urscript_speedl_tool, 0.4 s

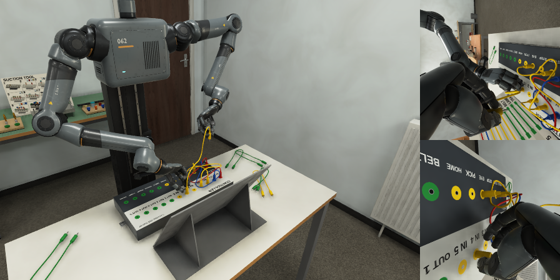R -101 678 861, 59 77 -25, 36 2 93, 26, tips 17 26 123, 26 71 125, 6 67 124, -13 41 68. L 4 512 1036, 23 67 -70, 95 1 32, 5, tips 17 -34 124, 24 -55 124, 6 -56 125, -13 -42 58. Base. Camera 763, 1 46 89, 100 -2 0

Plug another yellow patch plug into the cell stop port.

speedl(in_tool([-0.021, 0.001, -0.121, 0.00, 0.00, 0.00]), a=5) # right
rq_move(192) # right
set_thumb([0.000, 0.000, 0.000]) # right
set_index([0.001, -0.012, 0.000]) # right
set_middle([0.000, 0.000, 0.000]) # right
set_ring([0.000, 0.000, -0.003]) # right
speedl(in_tool([0.000, 0.000, 0.000, 0.00, 0.00, 0.00]), a=5) # left
rq_move(255) # left
set_thumb([0.000, 0.000, 0.000]) # left
set_index([0.000, 0.000, 0.000]) # left
set_middle([0.000, 0.000, 0.000]) # left
set_ring([0.000, 0.000, 0.000]) # left
set_base([0.000, 0.000, 0.000])
